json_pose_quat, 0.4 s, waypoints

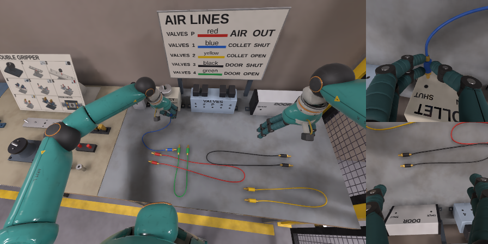R 447 -353 210, 0 0 -100, 0 100 0, 126, tips 0 -75 146, 12 74 147, -12 74 147. L 593 69 61, 17 -22 -96, 9 97 -20, 6, tips 0 13 145, 12 -10 146, -12 -10 146. Base. Camera 149 -104 732, 51 14 -85, 13 -99 -8
{"right": {"position": [0.447, -0.353, 0.210], "rotation": [0.002, -0.001, 1.000, 0.000], "gripper": 0.126, "thumb": [0.000, -0.075, 0.146], "index": [0.012, 0.074, 0.147], "middle": [-0.012, 0.074, 0.147]}, "left": {"position": [0.593, 0.069, 0.061], "rotation": [0.090, 0.038, 0.990, -0.105], "gripper": 0.006, "thumb": [0.000, 0.013, 0.145], "index": [0.012, -0.010, 0.146], "middle": [-0.012, -0.010, 0.146]}, "base": [0.000, 0.000, 0.000]}

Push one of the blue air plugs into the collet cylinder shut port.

{"left": {"position": [0.607, 0.064, 0.061], "rotation": [0.090, 0.037, 0.990, -0.105], "gripper": 0.000, "thumb": [0.000, 0.009, 0.143], "index": [0.012, -0.007, 0.145], "middle": [-0.012, -0.006, 0.145]}}
